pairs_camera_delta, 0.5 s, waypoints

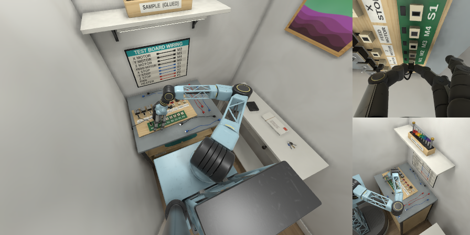R -173 12 955, -45 63 64, 39 78 -49, 9, tips 0 -18 175, 30 94 176, 0 14 178, -30 95 176. Base. Camera 902, 0 -54 -84

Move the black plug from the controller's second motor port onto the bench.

position x=+6 y=-46 z=-13 rotation rx=+3.9 ry=+10.2 rz=-5.6 grip=-9 thumb thumb_x=+0 thumb_y=+13 thumb_z=-5 index index_x=+0 index_y=+1 index_z=+0 middle middle_x=+0 middle_y=-22 middle_z=-10 ring ring_x=+0 ring_y=+0 ring_z=+0 | base forward=+0 left=+0 turn_left=+0.0
